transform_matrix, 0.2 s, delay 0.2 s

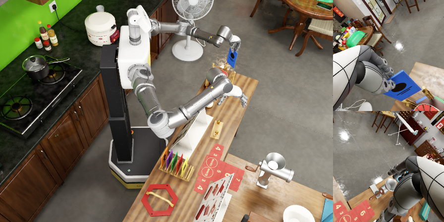R 559 -400 643, 0 0 -100, 100 0 0, 104, tips 9 -10 133, 25 112 135, 7 113 135, -11 113 131. L 737 296 364, 4 1 -100, -88 -47 -4, 0, tips 17 -43 134, 26 -59 135, 7 -59 135, -11 -47 60. Base. Camera 183 -1392 1898, 3 60 -80, 100 -3 1
right matrix: 0.000 1.000 -0.003 0.559 1.000 0.000 -0.001 -0.400 -0.001 -0.003 -1.000 0.643; gripper: 0.104; thumb: 0.009 -0.010 0.133; index: 0.025 0.112 0.135; middle: 0.007 0.113 0.135; ring: -0.011 0.113 0.131
left matrix: 0.474 -0.880 0.035 0.737 -0.880 -0.474 0.014 0.296 0.005 -0.038 -0.999 0.364; gripper: 0.000; thumb: 0.017 -0.043 0.134; index: 0.026 -0.059 0.135; middle: 0.007 -0.059 0.135; ring: -0.011 -0.047 0.060
base: 0.000 0.000 0.000

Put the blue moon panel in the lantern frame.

right matrix: 0.000 1.000 -0.004 0.559 1.000 0.000 -0.001 -0.401 -0.001 -0.004 -1.000 0.642
left matrix: 0.475 -0.879 0.041 0.737 -0.880 -0.475 0.016 0.297 0.006 -0.044 -0.999 0.348; thumb: 0.017 -0.059 0.128; index: 0.024 -0.050 0.132; middle: 0.006 -0.052 0.131; ring: -0.011 -0.046 0.060
base: 0.000 0.000 0.001
